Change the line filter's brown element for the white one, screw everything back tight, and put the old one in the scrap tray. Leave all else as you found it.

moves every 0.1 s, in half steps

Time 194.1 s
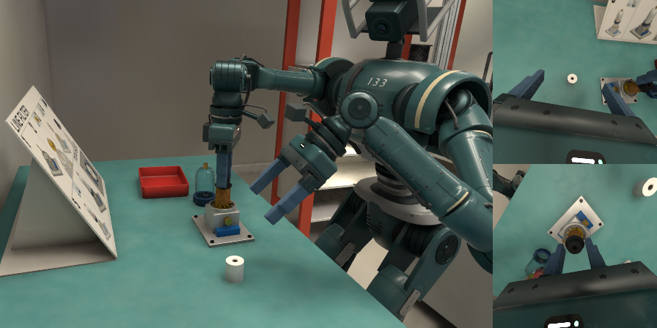C518 R493575447500600501477501403039e498525521 L510568401433573487480500598110e604570386

R500500500500612500500
R500500500500610500500
R500500500500610500500
R500500500501612501500
R500500500501612501500
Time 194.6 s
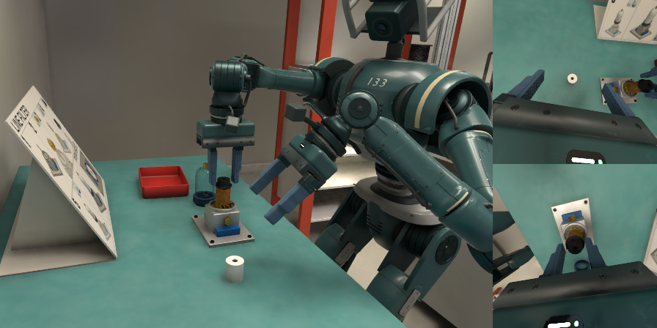C518 R493575447500600501405500470039e498524521 L510568401433573487480500598110e604570386

R500500500499612501500
R499500501499612501500
R499500501500612500500
R500500500500612500500
R501500499500612500500
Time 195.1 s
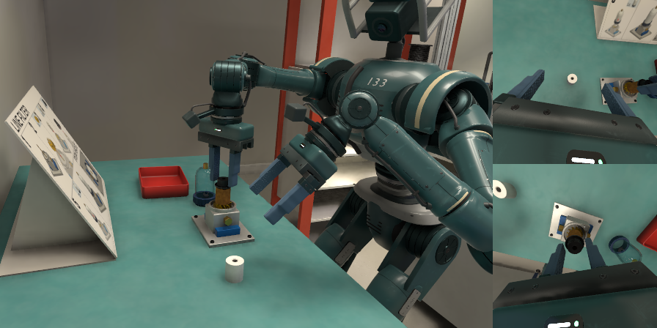C518 R493575447499600501425499567039e498523522 L510568401433573487480500598110e604570386

R501500499500612500500
R500500500500612500500
R500500500500612500500
R500498500500612500500
R500498500501610501500
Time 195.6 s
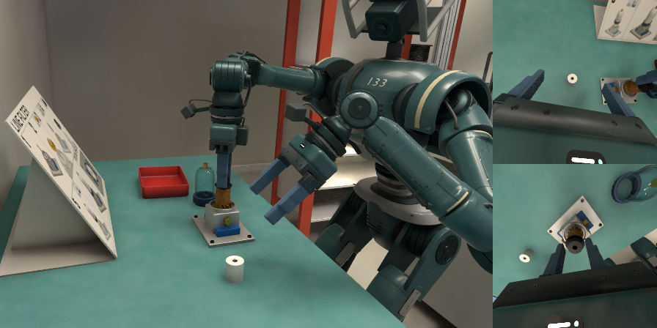C518 R493575447500600501519499598039e498522522 L510568401433573487480500598110e604570386

R500500500500610500500
R500500500500612500500e503486500
R499500501500606500500
R500500500500582500500
R500500500500552500461
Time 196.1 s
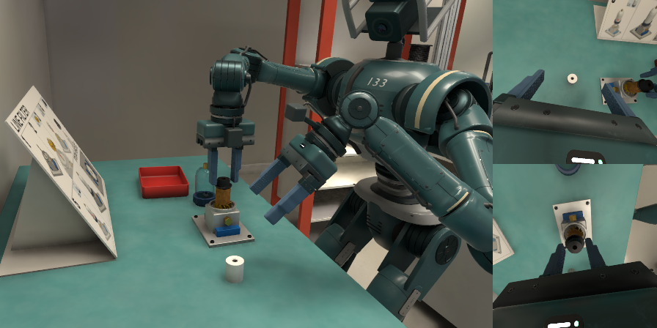C518 R493575447499600501591500542039e499519522 L510568401433573487480500598110e604570386

R500500500500510500500
R501500499500470500500
R500500500500432500500
R500500500500404500500
R500500500500390500500
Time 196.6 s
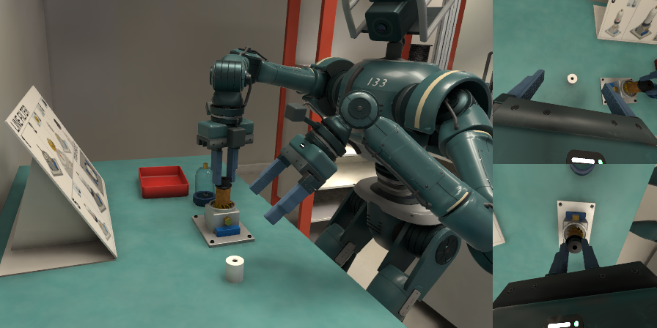C518 R493575447499600501570500571025e499520522 L510568401433573487480500598110e604570386

R500500500501388499500
R500500500501388499500
R500500500500388500500
R500500500500386500500
R500500500501386499500
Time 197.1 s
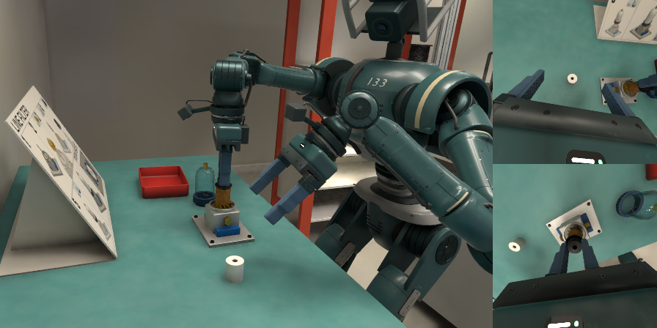C518 R493575447499600501484499599025e498522522 L510568401433573487480500598110e604570386

R500500500500388500500
R500500500500388500500
R500500500500388500500
R500500500500388500500
R501500499500388500500
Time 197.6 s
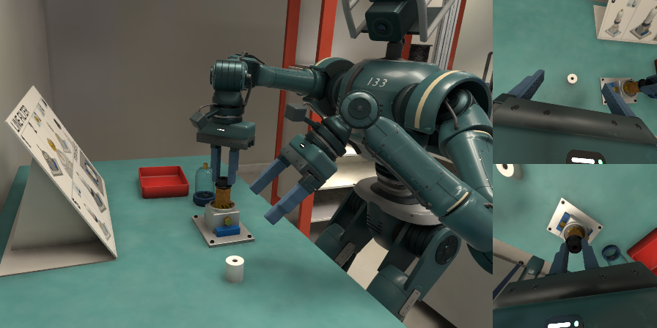C518 R493575447499600501404499527025e498523522 L510568401433573487480500598110e604570386

R501500499500386500500
R501500499501386499500
R501500499501388499500
R501500499500388500500
R501500499500386500500
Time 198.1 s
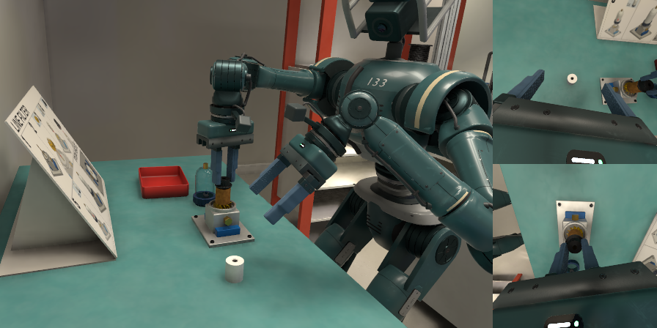C518 R493575447499600501428500430025e498524522 L510568401433573487480500598110e604570386

R501500499501386499500
R501500499501388499500
R501500499500388500500
R501500499501388499500
R501500499501388499500
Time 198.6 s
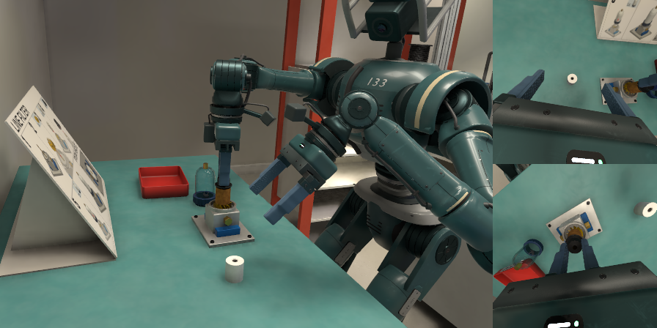C518 R493575447499600501514501401025e498525521 L510568401433573487480500598110e604570386

R501500499501388499500
R503500500501388499500
R501500501500394500500
R501500501500420500500
R501500501501450499500
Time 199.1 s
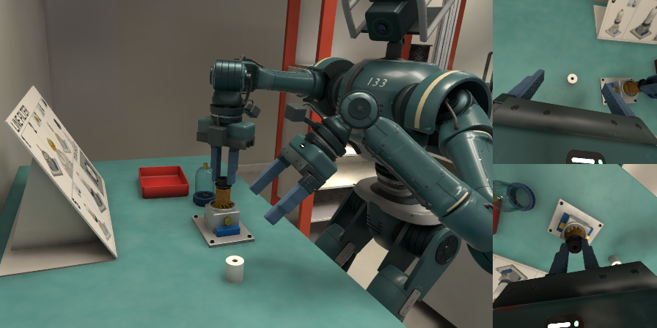C518 R493575447499600501592501461025e498526522 L510568401433573487480500598110e604570386

R500500500501476499500
hold
hold
R501500501500518500514
R501500501500540500500
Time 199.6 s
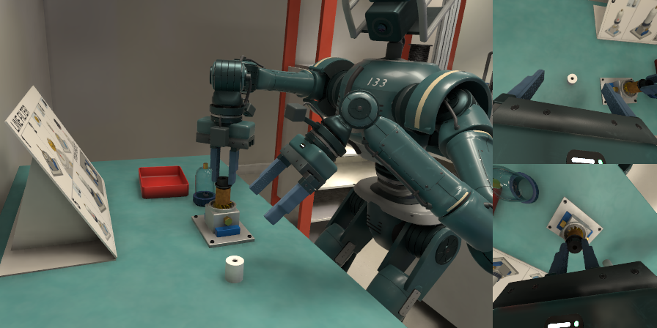C518 R493575447499600501594501467030e498526521 L510568401433573487480500598110e604570386

R500500500500572500500
R499500499500596500500
R500500500500608500500
R500500500500612500500
R500500500500612500500
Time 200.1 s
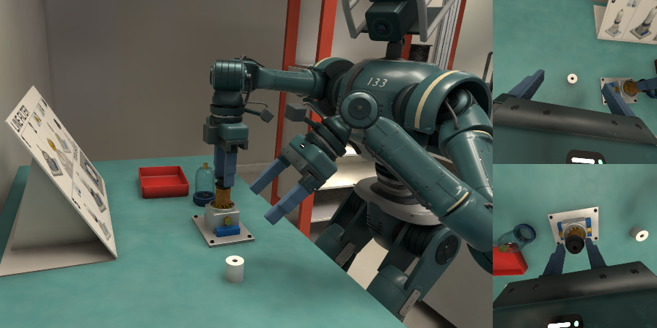C518 R493575447499600501547501412039e498525521 L510568401433573487480500598110e604570386

R500500500500612500500
R500500500499612501500
R500500500499612501500
R500500500500610500500
R500500500500612500500
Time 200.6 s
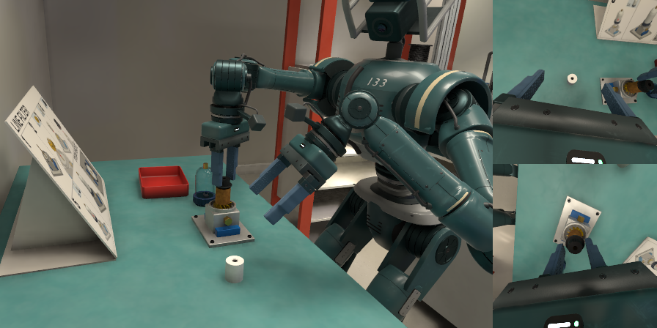C518 R493575447499600501440500420039e498525522 L510568401433573487480500598110e604570386

R500500500500612500500
R500500500500612500500
R500500500500612500500
R500500500500612500500
R500500500500610500500
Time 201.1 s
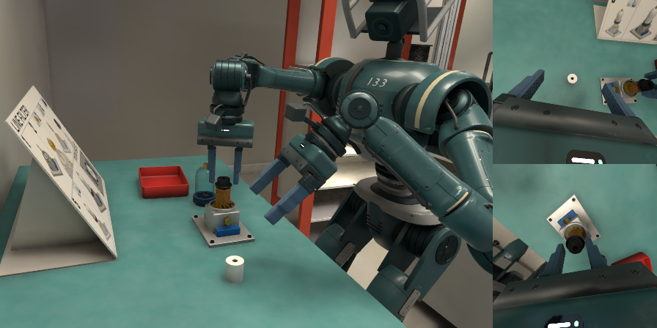C518 R493575447500600501401500511039e498524521 L510568401433573487480500598110e604570386

R500500500501612501500
R500500500501612501500
R500500500500610500500
R500500500499612501500
R500500500499612501500
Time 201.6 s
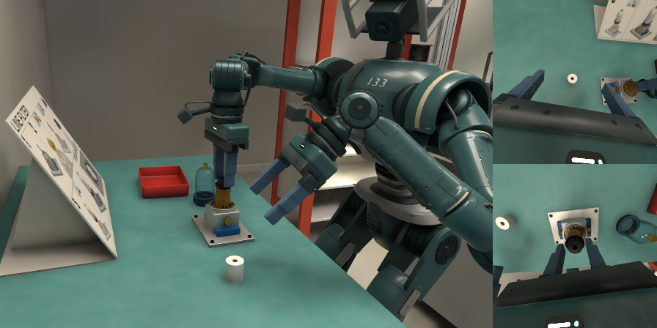C518 R493575447499600501459499591039e498522521 L510568401433573487480500598110e604570386

R500500500500612500500
R500500500500612500500
R500500500500612500500
R500498500500612500500
R500498500500610500500
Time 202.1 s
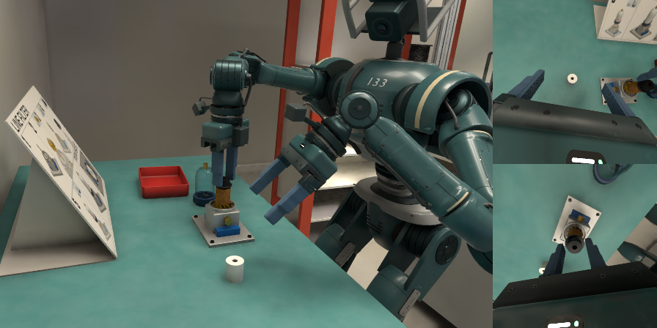C518 R493575447499600501557500582039e498521522 L510568401433573487480500598110e604570386

R500500500500606500500
R500502500500582500500
R500500500500552500461
R500500500500510500500
R500500500500470500500
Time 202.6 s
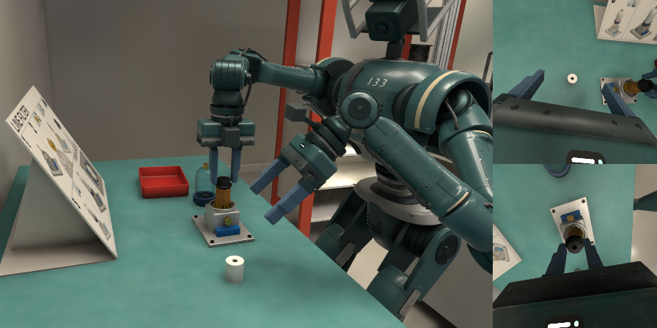C518 R493575447499600501593500536029e499520522 L510568401433573487480500598110e604570386

R500500500500432500500
R500500500500404500500
R500500500501390499500
R500500500501388499500
R500500500500386500500
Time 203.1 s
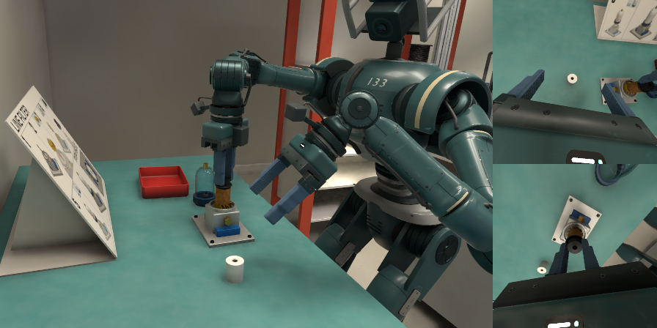C518 R493575447500600501536499593026e498521521 L510568401433573487480500598110e604570386

R500500500500386500500
R500500500500388500500
R500500500500388500500
R500500500500388500500
R500500500500388500500
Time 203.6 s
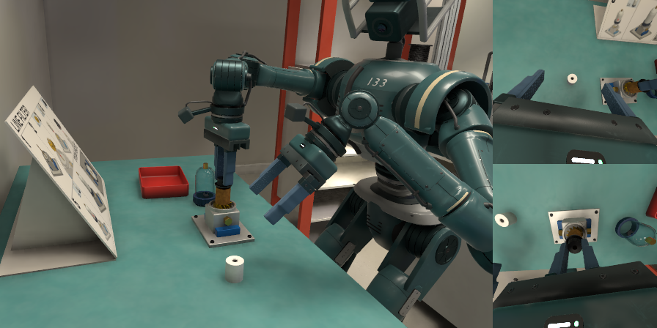C518 R493575447499600501446499584026e498523522 L510568401433573487480500598110e604570386

R500500500501386499500
R500500500501386499500
R501500499500388500500
R501500499500388500500
R501500499500388500500
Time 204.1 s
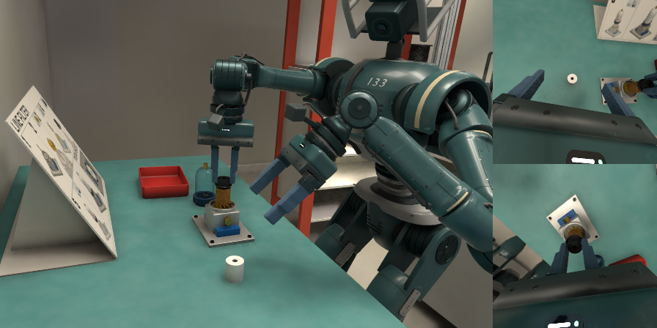C518 R493575447499600501400499496026e498524521 L510568401433573487480500598110e604570386

R501500499500386500500
R501500499501386499500
R501500499501388499500
R501500499500388497500
R501500499500386497500
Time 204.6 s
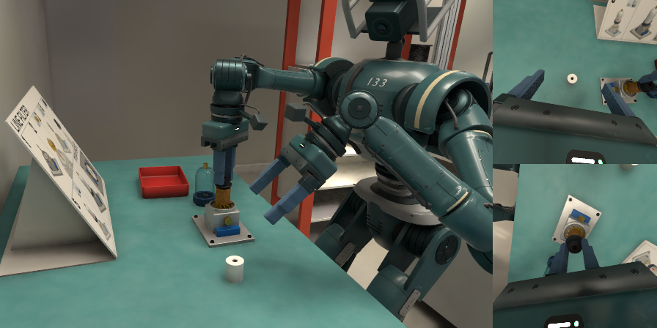C518 R493574447499600501462500407026e498525521 L510568401433573487480500598110e604570386

R501500499501388499500
R501500499500388500500
R501500499500388500500
R501500499501386499500
R501500499501388499500
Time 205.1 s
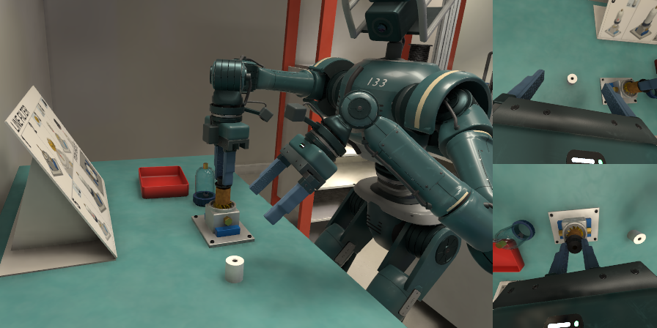C518 R493574447499600501561501421026e498526521 L510568401433573487480500598110e604570386

R500500500500394500500
R500500500500420500500
R500500500500452500500
R500500500500478500500
hold
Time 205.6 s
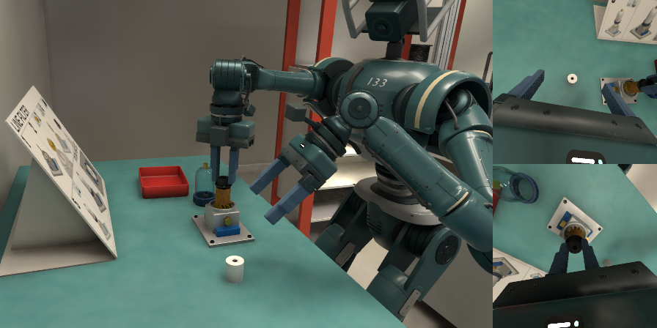C518 R493574447499600501596501471026e498526521 L510568401433573487480500598110e604570386

hold
R500500500500516500513
R500500500500538500500
R500500500500566500500
R500500500500588500500
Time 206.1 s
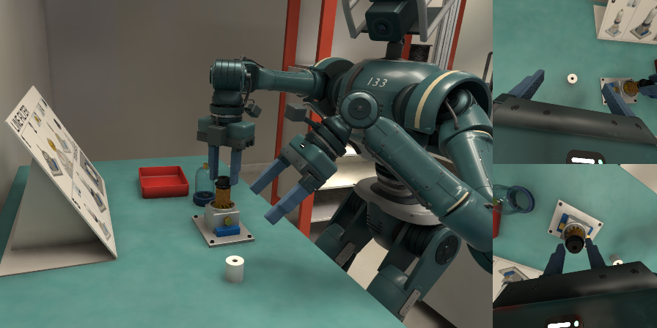C518 R493574447500600501584501446039e498526521 L510568401433573487480500598110e604570386

R500500500500600500500
R500500500500604500500
R500500500500604500500
R500500500500604500500
R500500500500602500500
